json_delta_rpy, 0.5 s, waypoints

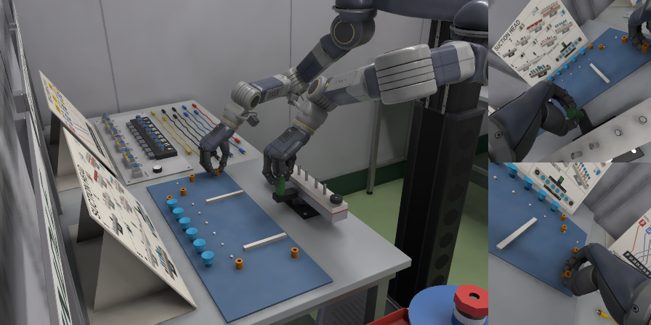R 524 -254 19, 0 0 -100, 100 0 0, 7, tips 15 34 124, 23 57 125, 6 55 125, -10 43 55, -22 42 51. L 452 -3 89, 0 0 -100, -100 3 0, 17, tips 15 -28 124, 24 -59 126, 6 -60 125, -10 -40 63, -21 -39 57. Base. Camera 946 848 625, -38 -81 -45, -90 44 -3

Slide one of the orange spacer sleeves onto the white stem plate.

{"right": {"position": {"x": 0.1, "y": 0.2, "z": 0.2}, "rotation": {"roll": -0.1, "pitch": -0.1, "yaw": -0.5}, "grip": 0.00, "thumb": {"thumb_x": 0.1, "thumb_y": 8.3, "thumb_z": -2.2}, "index": {"index_x": -0.4, "index_y": -4.6, "index_z": -1.8}, "middle": {"middle_x": -0.2, "middle_y": -3.5, "middle_z": -1.3}, "ring": {"ring_x": -0.2, "ring_y": -0.2, "ring_z": 0.1}, "little": {"little_x": 0.5, "little_y": -0.4, "little_z": 0.4}}, "left": {"position": {"x": 0.2, "y": 0.5, "z": -0.1}, "rotation": {"roll": 0.1, "pitch": 0.1, "yaw": -27.2}, "grip": 0.02, "thumb": {"thumb_x": 1.8, "thumb_y": -19.6, "thumb_z": -5.9}, "index": {"index_x": -1.9, "index_y": 9.9, "index_z": -3.9}, "middle": {"middle_x": -0.3, "middle_y": 11.1, "middle_z": -5.2}, "ring": {"ring_x": 0.2, "ring_y": -0.8, "ring_z": -5.8}, "little": {"little_x": 0.2, "little_y": 0.0, "little_z": -4.3}}, "base": {"forward": 0.0, "left": 0.2, "turn_left": 0.0}}
